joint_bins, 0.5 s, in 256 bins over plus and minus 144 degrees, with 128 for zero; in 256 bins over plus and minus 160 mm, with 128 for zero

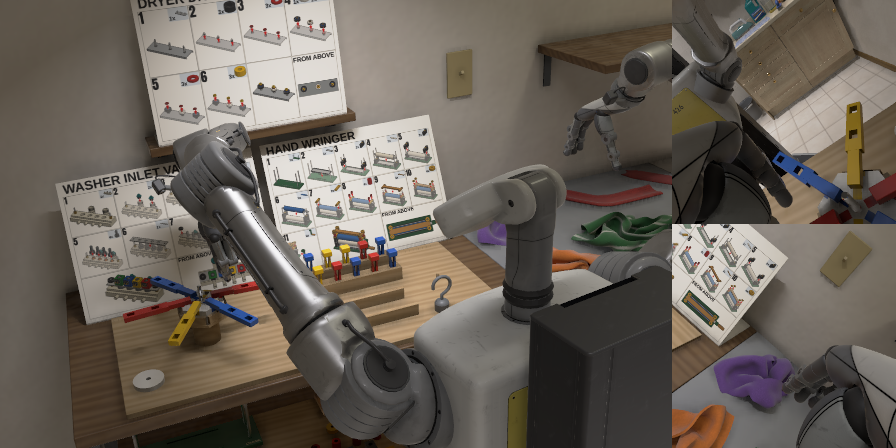R joints 155 118 -122 98 -82 85 -172, 460 -513 250, 0 0 -100, 100 0 0, 104, tips 9 -10 133, 25 112 135, 7 113 135, -11 113 131. L joints 122 41 -126 61 158 -114 -156, 623 249 153, -4 -3 -100, 100 -5 -4, 9, tips 16 -33 134, 17 -69 136, 7 -47 76, -11 -44 71. Torso joints 539. Base. Camera -627 596 826, 82 -39 -42, -46 -89 -8

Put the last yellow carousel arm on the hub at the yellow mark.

128 128 128 128 128 128 128 255 128 128 128 128 128 128 128 128 128 128 128 128 130 126 123 127 132 128 126 22 128 128 128 128 128 128 127 128 131 128 128 128 128 128 128 128
